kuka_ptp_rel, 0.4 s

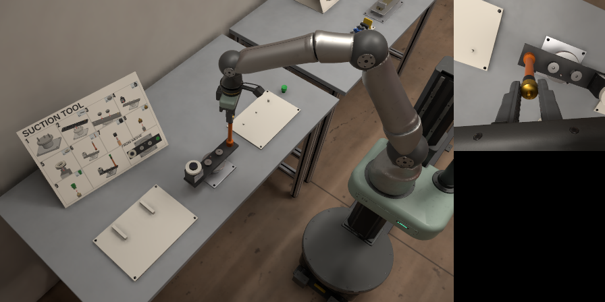R joints 70 28 8 87 -4 65 3, 280 -498 221, 0 0 -100, 90 44 0, 21. Torso joints 493. Base. Camera 971 69 1249, -45 -38 -81, -66 75 1

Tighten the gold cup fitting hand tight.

PTP_REL {A1 -7.25, A2 0.00, A3 -10.03, A4 -0.14, A5 5.01, A6 0.08, A7 44.20}
GRIP(10.3)
